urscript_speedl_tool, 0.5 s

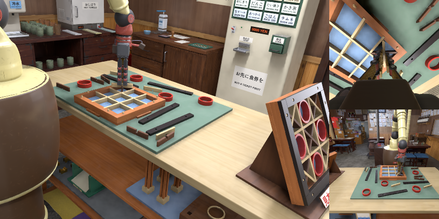R -157 426 1196, -1 100 -1, -8 1 100, 7. Base. Camera 507, 4 42 91, 100 -8 0

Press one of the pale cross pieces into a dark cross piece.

speedl(in_tool([-0.001, 0.000, 0.016, 0.00, 0.00, -0.02]), a=5)
rq_move(254)
set_base([0.000, 0.000, 0.000])
